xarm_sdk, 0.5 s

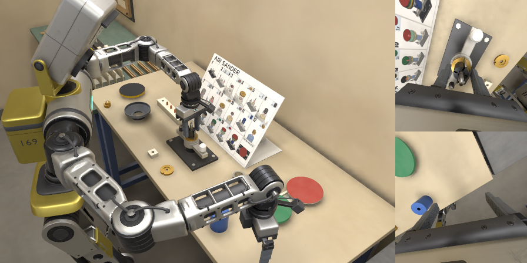R 487 -452 161, 0 0 -100, 0 -100 0, 110. L 439 98 104, 1 0 -100, -86 -50 0, 46. Base. Camera 220 -947 934, 18 77 -62, 97 -22 0
right.set_servo_cartesian([486.9, -451.9, 161.1, 180.0, 0.1, -0.1])
right.set_gripper_position(850)
left.set_servo_cartesian([438.6, 98.3, 103.7, -179.8, -0.4, -59.8])
left.set_gripper_position(356)
base.move(0.0, 0.0, 0.0)

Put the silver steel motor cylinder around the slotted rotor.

right.set_servo_cartesian([496.9, -408.2, 149.3, 180.0, 0.1, -0.1])
right.set_gripper_position(566)
left.set_servo_cartesian([438.7, 99.1, 147.6, -179.8, -0.4, -59.5])
base.move(-0.2, 0.0, 0.0)
